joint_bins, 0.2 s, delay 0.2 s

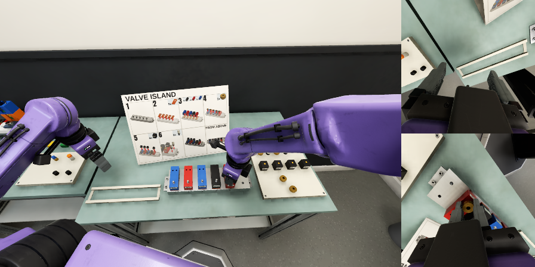R joints 154 -15 31 114 8 -42 154, 391 -26 82, 0 0 -100, -96 29 0, 24. L joints 135 114 63 132 -34 -147 62, 311 437 148, 0 0 -100, -32 -95 0, 92. Torso joints 712. Base. Head 14 49. Camera 126 20 606, 64 16 -75, 25 -97 0

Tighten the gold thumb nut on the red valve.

128 128 128 128 128 128 128 37 128 128 128 128 128 128 128 249 128 128 128 128 128 128
